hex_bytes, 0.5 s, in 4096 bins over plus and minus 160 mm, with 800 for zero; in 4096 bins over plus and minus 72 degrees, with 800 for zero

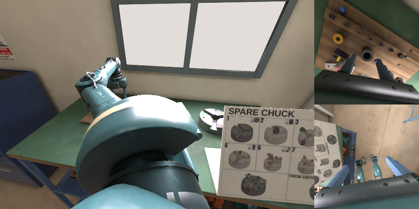R 451 156 -81, 0 100 0, 18 0 -98, 110. L -234 399 682, 0 100 1, 100 0 7, 59. Base. Head 80 34. Camera 489, 0 56 83, 100 0 0

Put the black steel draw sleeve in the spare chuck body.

800800800800800800000807804857800800800775800800800800800
